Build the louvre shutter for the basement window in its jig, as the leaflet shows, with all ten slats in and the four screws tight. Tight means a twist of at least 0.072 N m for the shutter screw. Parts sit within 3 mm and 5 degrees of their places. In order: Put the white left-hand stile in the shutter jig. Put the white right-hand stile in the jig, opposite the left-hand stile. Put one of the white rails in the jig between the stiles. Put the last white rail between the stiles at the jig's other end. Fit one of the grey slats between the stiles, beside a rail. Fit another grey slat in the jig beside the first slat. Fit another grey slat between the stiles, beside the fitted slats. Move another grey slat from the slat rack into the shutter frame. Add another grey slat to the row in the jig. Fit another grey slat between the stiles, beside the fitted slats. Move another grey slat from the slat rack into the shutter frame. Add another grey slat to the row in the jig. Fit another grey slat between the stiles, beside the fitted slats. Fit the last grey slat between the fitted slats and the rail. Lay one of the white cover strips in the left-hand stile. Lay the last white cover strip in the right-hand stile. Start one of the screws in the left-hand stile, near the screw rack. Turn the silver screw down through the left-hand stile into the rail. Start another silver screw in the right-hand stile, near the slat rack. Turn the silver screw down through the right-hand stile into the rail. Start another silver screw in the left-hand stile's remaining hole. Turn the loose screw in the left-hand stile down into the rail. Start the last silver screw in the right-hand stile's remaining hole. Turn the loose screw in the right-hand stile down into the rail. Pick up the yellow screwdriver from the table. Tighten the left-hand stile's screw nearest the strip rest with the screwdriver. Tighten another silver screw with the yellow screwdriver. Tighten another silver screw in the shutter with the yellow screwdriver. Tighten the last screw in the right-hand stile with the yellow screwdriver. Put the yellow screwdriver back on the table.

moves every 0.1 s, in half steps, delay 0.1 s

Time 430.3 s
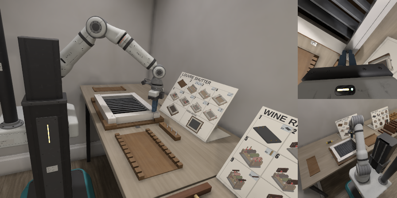C518 R518590487500600501550499587008e437484482

R498500500500576502500
R500500500500576500500
R500500500500576500500
R500498500500576500500
R500498500500576502500
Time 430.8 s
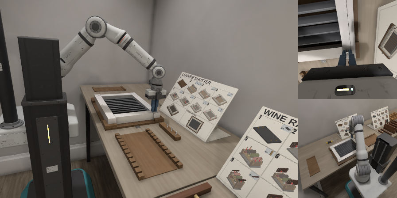C518 R518590487500600502593500536008e437484482

R500498500498576502500
R500498500498572502500
R500498500500556500500
R502500502500538500500
R502500500500526500500
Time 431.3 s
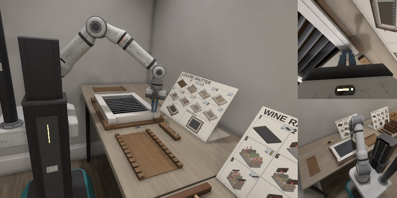C518 R517590487500600501598501478007e437484483

R502500500500524500500
R502500500500524500500
R502500500500528500500
R502500500500544500500
R502500500500564500500
